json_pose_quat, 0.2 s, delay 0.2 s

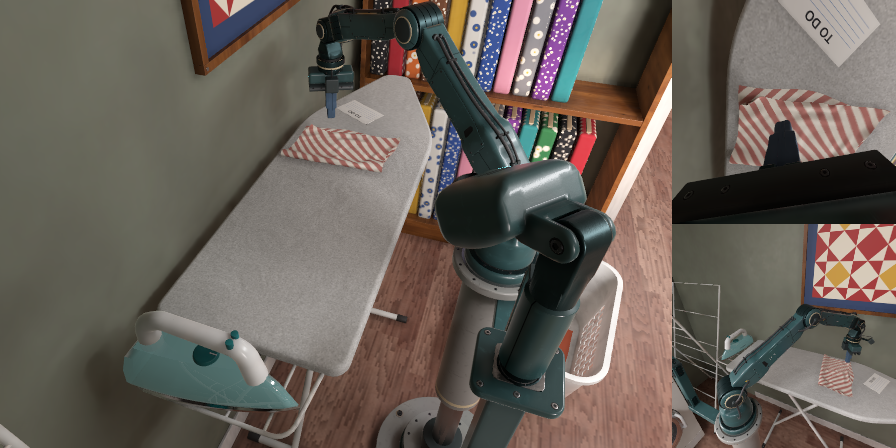R 480 -362 954, 0 0 -100, -91 -42 1, 0. Camera 81 728 1599, 25 -70 -67, -94 -33 0
{"arm": {"position": [0.480, -0.362, 0.954], "rotation": [0.002, 0.844, -0.537, -0.001], "gripper": 0.000}}

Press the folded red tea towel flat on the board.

{"arm": {"position": [0.511, -0.355, 0.931], "rotation": [0.001, 0.910, -0.414, -0.001]}}
